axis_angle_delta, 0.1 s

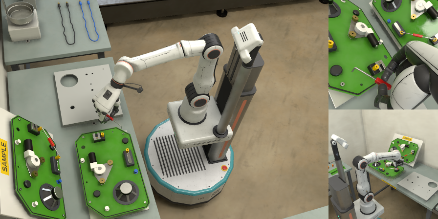R 557 78 109, -1 -1 -100, 82 57 -1, 0, tips 24 51 154, 26 79 156, 9 64 89, -14 60 80, -31 59 73. Base. Camera 689 1105 1601, -23 -55 -80, -96 26 9

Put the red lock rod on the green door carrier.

position: -0.1 5.5 -0.1; rotation: 0.22 -0.02 0.97 4.1; thumb: 0.0 0.6 -0.2; index: 0.1 -0.7 -0.3; middle: 0.0 0.0 0.0; ring: -0.1 0.0 0.0; little: 0.1 0.0 0.0
base: 0.0 0.0 0.0
